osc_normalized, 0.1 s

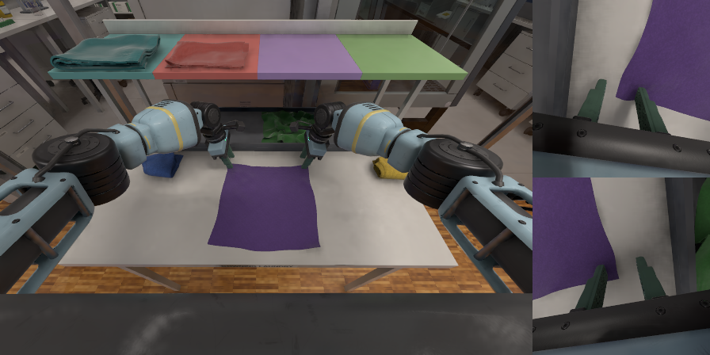R 665 -143 824, 7 20 -98, 100 0 7, 40. L 667 135 825, 7 -21 -98, -100 0 -7, 40. Base. Head 0 52. Camera 171 0 1345, 62 0 -78, 0 -100 0

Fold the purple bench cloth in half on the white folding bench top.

[0.008, -0.007, 0.021, -0.001, -0.049, 0.002, 0.26, 0.004, 0.003, 0.024, 0.012, -0.060, -0.001, 0.26, 0.000, 0.000, 0.000, 0.000, 0.000]
